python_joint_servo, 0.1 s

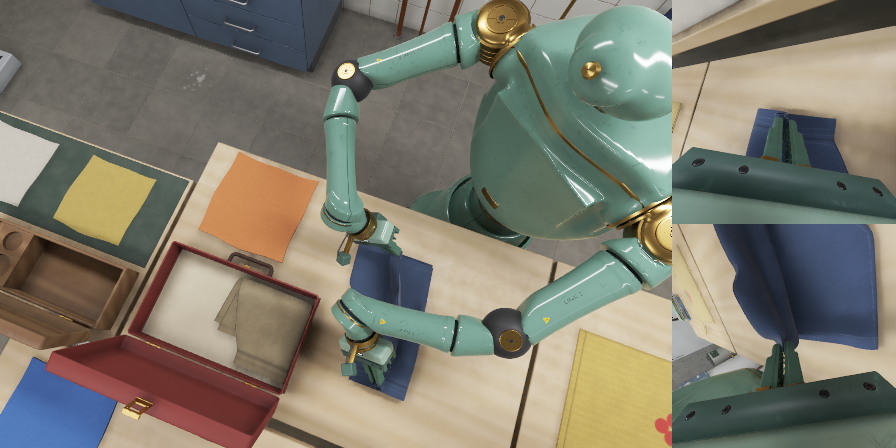R joints 79 25 -85 87 137 -85 38, 430 -4 71, -42 51 -75, 49 -57 -66, 4. L joints 77 8 -79 53 85 -140 124, 613 224 50, 8 69 -72, 53 -64 -55, 6. Torso joints 284. Base. Camera 668 132 1060, -14 -25 -96, -87 49 0
right.servo_j([1.384, 0.441, -1.490, 1.517, 2.384, -1.486, 0.660])
right.gripper.move(0.004)
left.servo_j([1.346, 0.144, -1.371, 0.918, 1.492, -2.436, 2.162])
left.gripper.move(0.006)
torso.move(0.284)
base.move(0.000, 0.000, 0.000)

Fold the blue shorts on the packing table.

right.servo_j([1.338, 0.447, -1.470, 1.434, 2.419, -1.511, 0.573])
left.servo_j([1.347, 0.100, -1.384, 0.840, 1.453, -2.396, 2.108])
left.gripper.move(0.005)
